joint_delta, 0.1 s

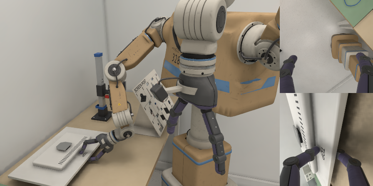R joints 59 5 -139 69 -48 -69 28, 443 -272 797, 75 -35 -55, -41 40 -82, 18, tips 0 -23 146, 0 12 147. L joints -25 146 27 114 -55 39 -117, 351 349 1185, 0 0 -100, 0 -100 0, 126, tips 0 75 146, 0 -74 147. Torso joints 618. Base. Camera 614 656 1447, -41 -84 -36, -89 45 -3

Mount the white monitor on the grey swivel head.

R500500500500500500500482t500514495i500483491 B500500500
